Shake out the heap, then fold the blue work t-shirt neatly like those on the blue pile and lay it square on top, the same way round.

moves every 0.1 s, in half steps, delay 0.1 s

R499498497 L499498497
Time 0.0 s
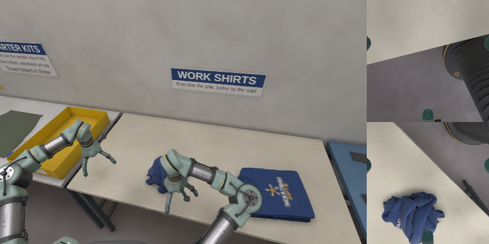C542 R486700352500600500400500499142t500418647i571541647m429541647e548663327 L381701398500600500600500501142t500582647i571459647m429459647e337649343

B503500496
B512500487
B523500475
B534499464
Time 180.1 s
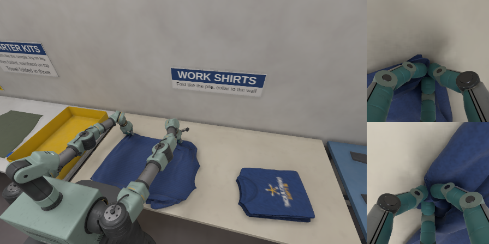C542 R479759489508594532477533409003t500493648i510506647m491506648e467688400 L386760512508595531523468592004t500508648i508495647m490495647e353692430

R509432505522498495500 L490468489
R510430499519500495500 L490466489505500499500
R514430497515500498500 L491470488
R516430496513500498500 L490472489504500498500
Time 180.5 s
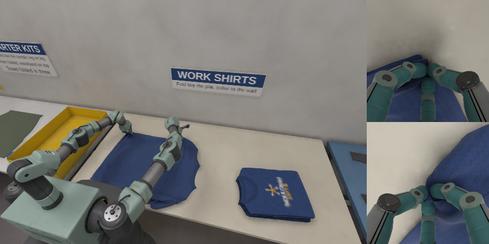C542 R481750491511590543478544413003t500493648i510506647m491506648e478681396 L385756512508594533523466591003t500508648i508495647m490495647e343689432

R516432496510500499500 L490474489504500498500
R515430498510500499500 L488474488
R512434496508500498500 L489474487503500499500
R508436495508500498500 L488474486503500499500
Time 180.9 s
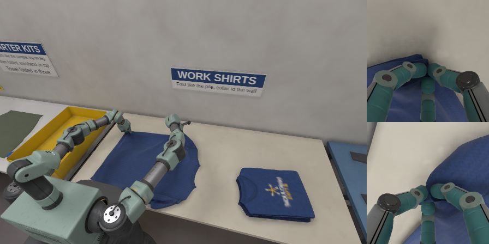C542 R483740491512587548479550416003t500493648i510506647m491506648e483675393 L384752511509593535523464590003t500508648i508495647m490495647e336686433

R503440490 L490474485505500499500
R501442487 L489474484
R500444477 L490476482
R498446468 L486476480503500499500
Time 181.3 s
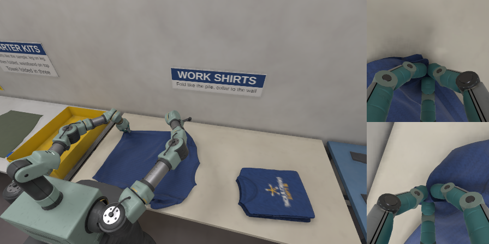C542 R485730491513585551479553418003t500493648i510506647m491506648e486670390 L382749509510593537523462590003t500508648i508495647m490495647e331684434

R498450457 L488476477503500499500
R497450451 L488474474504500500500
R495452443e532456463 L490474470504500500500
R492454437e534458460 L486476468
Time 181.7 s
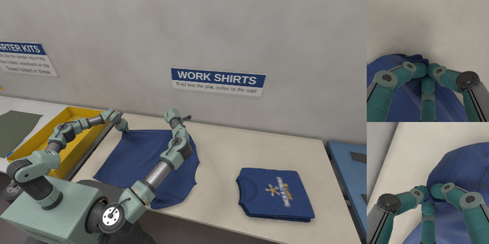C542 R484723486513585551479553418003t500493648i510506647m491506648e491664386 L381745507510592538523460589003t500508648i508495647m490495647e325681434

R490456431 L487476467504500498500
R489460430 L486476468
R491472445 L490482473
R495482466
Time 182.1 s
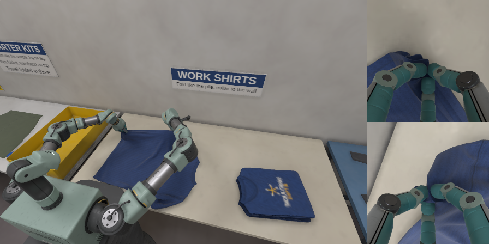C542 R483716476513585552479553418003t500493648i510506647m491506648e497657379 L379742502511591540522458588003t500508648i508495647m490495647e318678434

hold
hold
hold
hold
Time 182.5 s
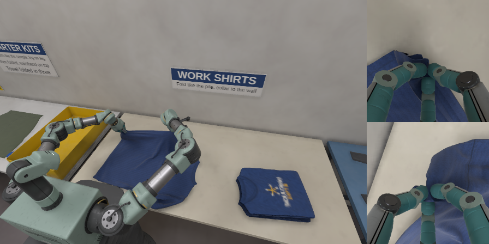C542 R482715472513585551479553418003t500493648i510506647m491506648e499655376 L379741500511591541522458588003t500508648i508495647m490495647e317678433

R500496496
hold
hold
hold
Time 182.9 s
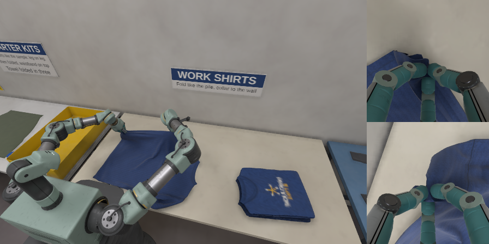C542 R482715472513585551479553418003t500493648i510506647m491506648e499655376 L379741500511591540522458588003t500508648i508495647m490495647e316678433

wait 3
R499498495
R490504482 L495500492502500501500
R480510467 L493502484
R474518454 L490504478504500500500
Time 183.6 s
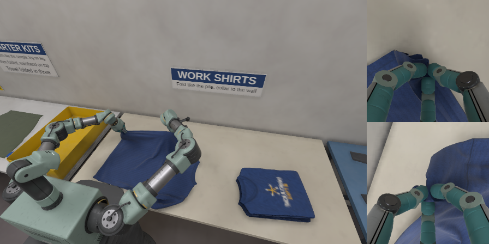C542 R482715471513585551479553418003t500493648i510506647m491506648e499655375 L379741500511591541522458588003t500508648i508495647m490495647e316678433

R471520447 L489504475
R469524446 L489506475
R469526446 L489508475503500499500
R471530447 L489508475503500499500
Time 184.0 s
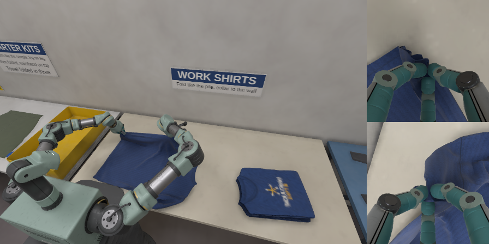C542 R477718464513585551479553418003t500493648i510506647m491506648e502655372 L377742496511590542522456587003t500508648i508495647m490495647e313678433

R472530446 L492508474504500498500
R474532447 L491508476
R474532447 L492510474505500499500
R475534448 L491510476
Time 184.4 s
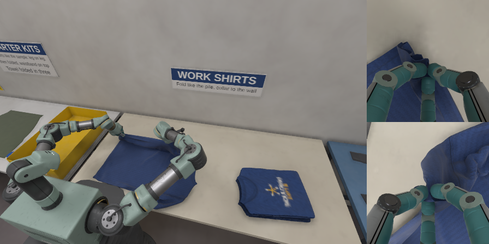C542 R473724456513585551479553418003t500493648i510506647m491506648e505657369 L376743493512589544522455586003t500508648i508495647m490495647e309679432

R477536449 L491512476
R480538448e509514494 L492512479504500500500
R482540449 L493514477
R482542452 L492514479505500499500
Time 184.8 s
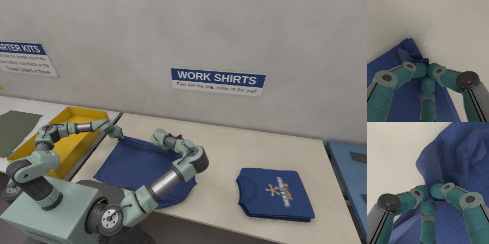C542 R470730449513585551479553418003t500493648i510506647m491506648e507659367 L375746490512588546522453585003t500508648i508495647m490495647e306680431

R481542454 L490516478
R483544455 L490516478504500498500
R482546456 L492518479504500498500
R483548459 L492518479
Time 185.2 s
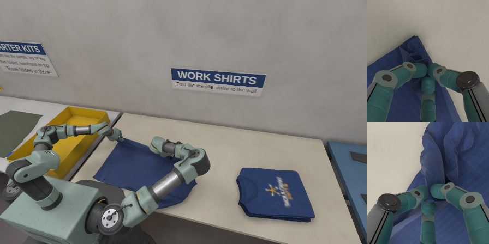C542 R467737442513585551479553418003t500493648i510506647m491506648e508662366 L374748487512587548521451584003t500508648i508495647m490495647e304682431

R483548462 L492520479504500500500
R486552466 L492520479504500500500
R487552467e497530510 L492524479504500500500
R486556468 L494524480
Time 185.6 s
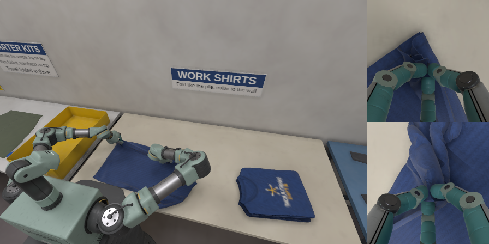C542 R465745436513585551479553418003t500493648i510506647m491506648e509667366 L373752484513586550521449583003t500508648i508495647m490495647e302684430

R487554471 L494524482504500498500
R490540478 L495516485
hold
hold
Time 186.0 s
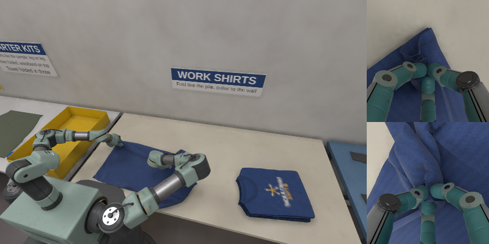C542 R463753432513585551479553418003t500493648i510506647m491506648e509671367 L372756481513585551521447582003t500508648i508495647m490495647e300686429

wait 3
L498498499
hold
R499498502 L497498501
R501498503
hold
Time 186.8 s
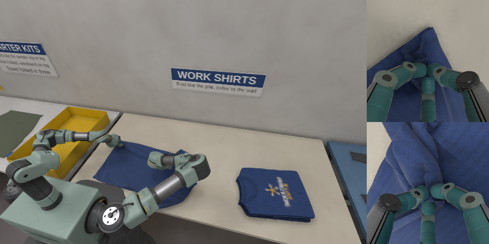C542 R463753432513585551479553418003t500493648i510506647m491506648e509672367 L372756481514585551521447582003t500508648i508495647m490495647e300687429

hold
hold
hold
R498498499501500498500
hold
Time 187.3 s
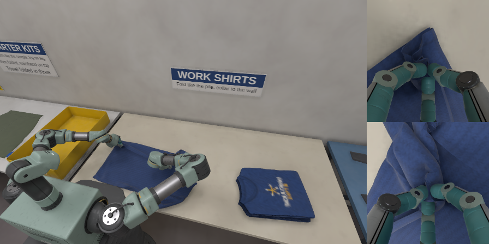C542 R463753433513585551479553418003t500493648i510506647m491506648e509672367 L372756481514585551521447582003t500508648i508495647m490495647e300687429

hold
hold
hold
L501498498502500501500
hold
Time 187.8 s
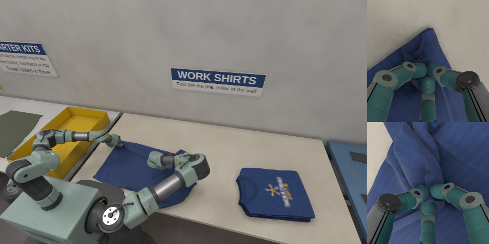C542 R463753433513585551479553418003t500493648i510506647m491506648e509672368 L372756481514585551521447582003t500508648i508495647m490495647e300687429

hold
hold
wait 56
R504470512 L500486504499498502500
R510444527 L501476510497500501500
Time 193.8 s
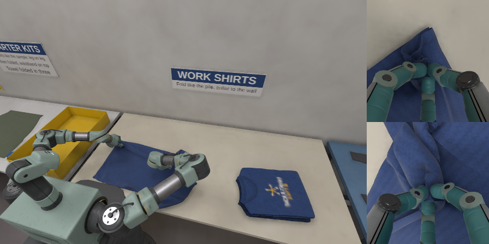C542 R463753433513585552479553418003t500493648i510506647m491506648e509672368 L372756482513585552521447582003t500508648i508495647m490495647e300687429

R515422544 L502468515
R516418551 L505466519496500500500
R517424557e490454505 L506468520
R518430560 L507470523497500501500
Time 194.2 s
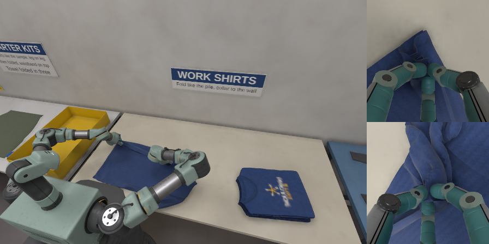C542 R465745438513585552479553418003t500493648i510506647m491506648e508667367 L372753484513585550521448583003t500508648i508495647m490495647e301685430

R522440565 L506472525496500502500
R524446568 L507476527496500502500
R527452572 L507476530495500501500
R528456578 L510478534
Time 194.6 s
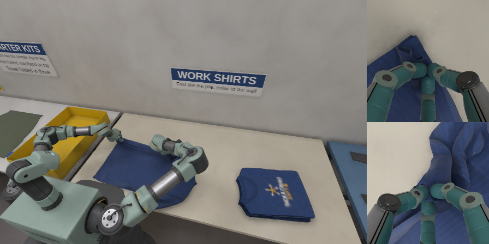C542 R469735448513585551479553418003t500493648i510506647m491506648e506662369 L374749488512587548521450584003t500508648i508495647m490495647e303682431

R530462581 L511480537495500501500
R532466587 L511482539
R530474586 L511486539495500501500
R530482586 L511488539
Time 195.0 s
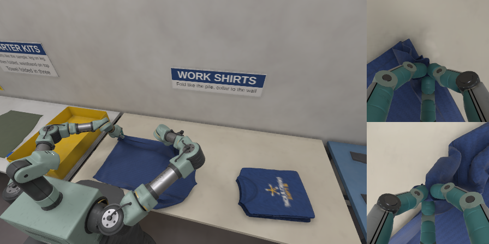C542 R473729461513585551479553418003t500493648i510506647m491506648e503660373 L375746493512588546522453585003t500508648i508495647m490495647e308681432

R528494585500500500500e454518554 L511494539495500501500
R527508586499500502500e447524557 L511502539495500501500
R526526585497500501500e439542566 L512510538495500501500
R522540583497500501500e434556567 L512518538495500501500
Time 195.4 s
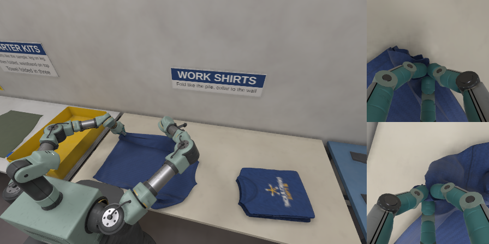C542 R478728474513585551479552417003t500493648i510506647m491506648e497662380 L377745500511589543522455587003t500508648i508495647m490495647e314681433

R517550573497500501500e432564566 L512520535495500501500
R509558562497500501500 L508524533493498503500
R498564550497500501500 L507524527
R487570541497500501500 L506526525495500501500
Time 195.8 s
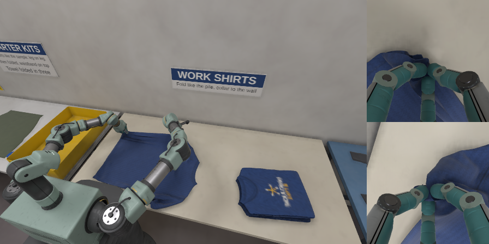C542 R481735487512587548479550416003t500493648i510506647m491506648e487670390 L379748506510591540522459588003t500508648i508495647m490495647e322683434

R474578531496500500500 L505528519495500501500
R466580522496500500500 L502526515
R469562512 L502520508
L501510503
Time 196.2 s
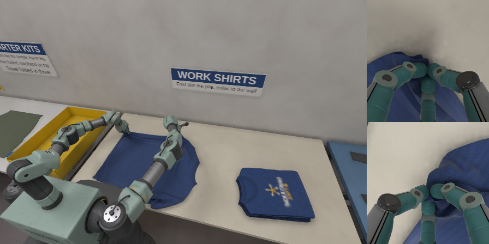C542 R479747493512588546479548415003t500493648i510506647m491506648e477680396 L380753510509592537522462590003t500508648i508495647m490495647e330686434

L501502498500500500500
L499496497
hold
hold
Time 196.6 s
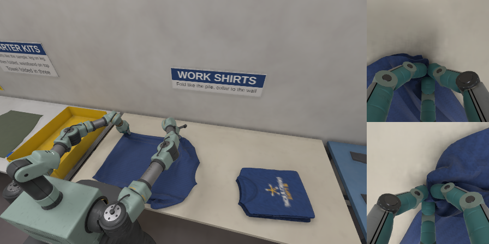C542 R476752494512588546479547414003t500493648i510506647m491506648e474683398 L381755511509593537522462590003t500508648i508495647m490495647e332688434

hold
hold
R497496493 L500496493
L498494492
R498494492 L498494492
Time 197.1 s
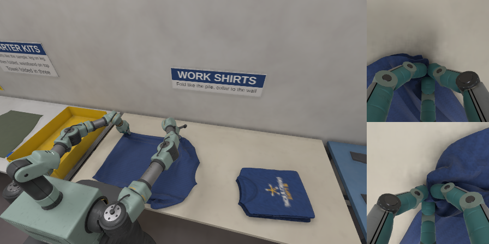C542 R476752494512588546479547414003t500493648i510506647m491506648e474683398 L381755511509593536522462590003t500508648i508495647m490495647e332688434

hold
hold
hold
hold
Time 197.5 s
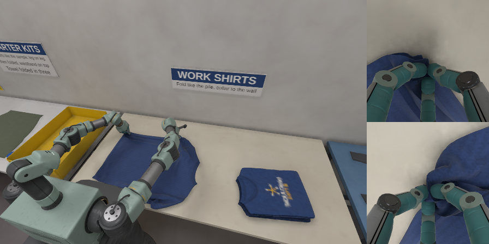C542 R476752494512588546479547414003t500493648i510506647m491506648e474683398 L381755510509593537522462590003t500508648i508495647m490495647e331687434

hold
Rt500518489i479487485m520488485
Rt500503495i491494493m508495492
Rt500481499i511506499m488507498
Rt500473499i522513499m476513499
Rt500473500i525515500m474515501
Rt500481500i518511501m482511501
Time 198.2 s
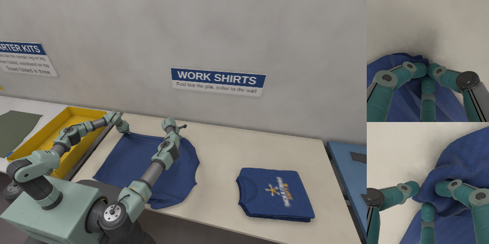C542 R476752494512588546479547414035t500474647i522513646m478513646e474683398 L381755510509593537522462590003t500508648i508495647m490495647e331687434

Rt500492500i507504500m493504500
hold
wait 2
R506464494
R512432491t500505499i494497499m506497499
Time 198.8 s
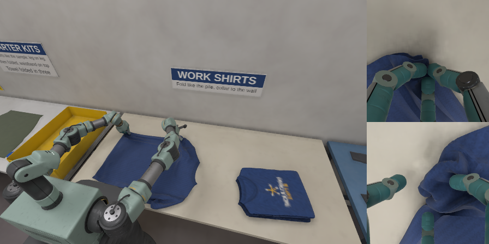C542 R476752494512588546479547414061t500461647i534519646m466519646e474683398 L381755510509593537522462590003t500508648i508495647m490495647e331687434

R526410488499502502500t500503500i498499500m503498500
R535406484499504502500t500505499i494497499m506497499
R546414478497506501500t500511497i488493496m512493496
R557420476497508501500t500499501i501500501m499500501
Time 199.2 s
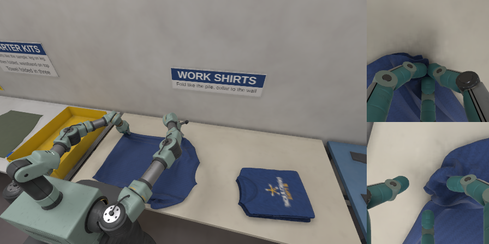C542 R480740493512588545478547414052t500466646i529517646m471517646e478676396 L381755510509593537522462590003t500508648i508495647m490495647e331687434

R571428471497508501500t500497501
R584434465497508501500
R599444459496508502500i503502501
R602452459497508501500t500499500m499501500
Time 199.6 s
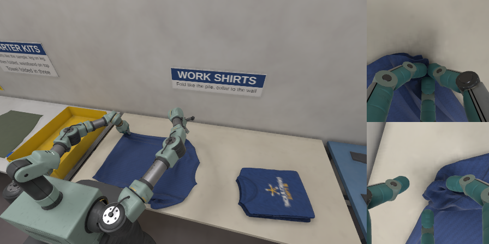C542 R491729489513589543474545415053t500465646i530517647m470517647e483670393 L381755510509593537522462590003t500508648i508495647m490495647e331687434

R577468465497506501500
R544480477
hold
hold
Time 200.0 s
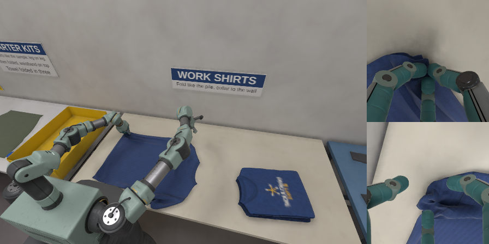C542 R503725484514590542471544415055t500464646i531518647m469518647e488667389 L381754510509593537522462590003t500508648i508495647m490495647e331687434

hold
hold
R486528503503498499500t500504500i496498500m504498500
R477558512503496499500t500505500
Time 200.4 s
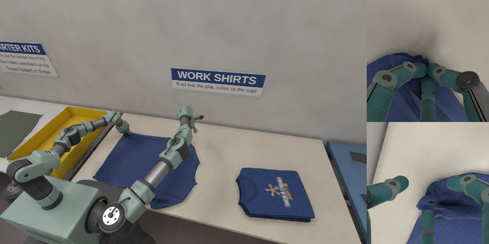C542 R504724484514590542471544415055t500465646i531518647m469518647e488667389 L381755510509593537522462590003t500508648i508495647m490495647e331687434

R468586518505494499500i496498500m504498500
R466590522507492497500t500504499i494496498m506496498
R468588518508492498500t500500501i499499500m501499500
R472580516508492498500t500500501
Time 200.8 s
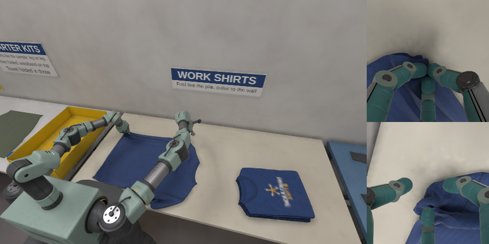C542 R499737488514589544474546415042t500470646i525515646m475514646e486673391 L381755510509593537522462590003t500508648i508495647m490495647e331687434

R477572512507492497500t500499501
R481562508505492499500
R484556507
R488550504
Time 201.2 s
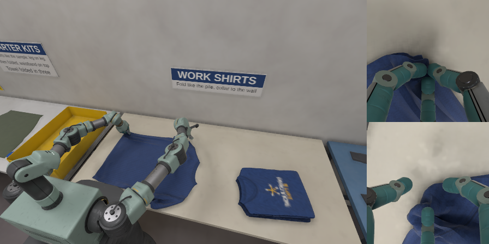C542 R496748490512587547478549416044t500469647i526515647m474515647e484682392 L381755510509593537522462590003t500508648i508495647m490495647e331687434

R491546504
R493538503
R493532500
R495526497
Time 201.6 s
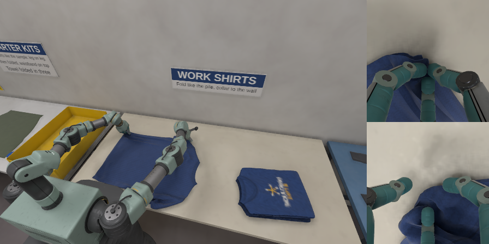C542 R495756492512587548479549416044t500469647i526515647m474515647e480688394 L381755510509593537522462590003t500508648i508495647m490495647e331687434

R496516495501500498500
hold
hold
R495500492m499501500
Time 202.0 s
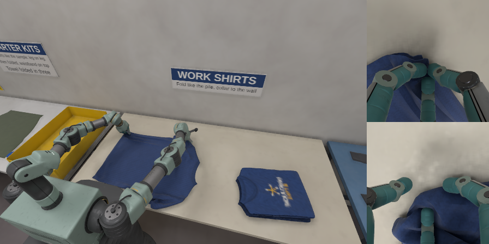C542 R495759493512587548479550416044t500469647i526515647m474514646e477691395 L381754510509593537522462590003t500508648i508495647m490495647e331687434

hold
Rm499502500
hold
Rt500506500i496498500m503500501
Ri495498500m503499501
Rt500506500i495498500m503499501
Rt500506500i495497500m504499501
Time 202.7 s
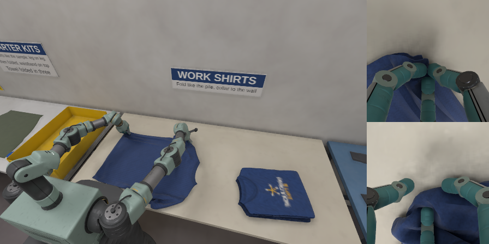C542 R495759493512587548479550416038t500473647i524513647m476513646e477691396 L381755510509593537522462590003t500508648i508495647m490495647e331687434

Rt500506499i495497500m504499500
Rt500506499i495497500m504499500
Rt500506500i495497500m505498500
Rt500505500i495497500
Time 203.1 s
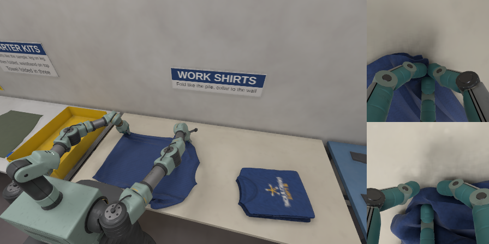C542 R495759493512587548479550416026t500480647i518510647m480510646e477691396 L381755510509593537522462590003t500508648i508495647m490495647e331687434

Rt500505500i495497500m504499500
Rt500505500i495497500m504498500
Rt500505500i495497500m504498500
Rt500505500i495497499m504498500
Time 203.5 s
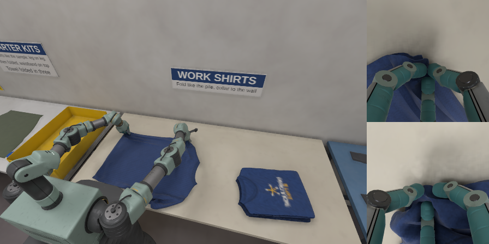C542 R495759493512587548479550416014t500487647i513507647m485508646e477691395 L381755510509593537522462590003t500508648i508495647m490495647e331687434

Rt500505500i495497499m504498500
Rt500505500i495497500m505498500
Rt500505500i496498500
Rt500506500i495497500m505498500
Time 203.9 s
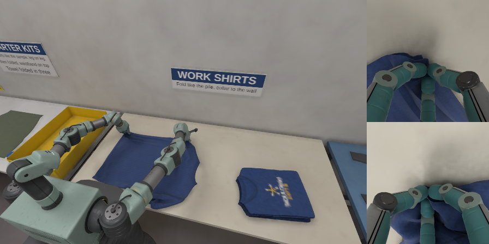C542 R495759493512587548479550416004t500492647i508504647m489506647e477691395 L381755510509593537522462590003t500508648i508495647m490495647e331687434

Rt500506499i494497499m506497499
Rt500506499i493496499m507496499
Rt500505498i495497498m505497498
Rt500512494i487493492m513492492
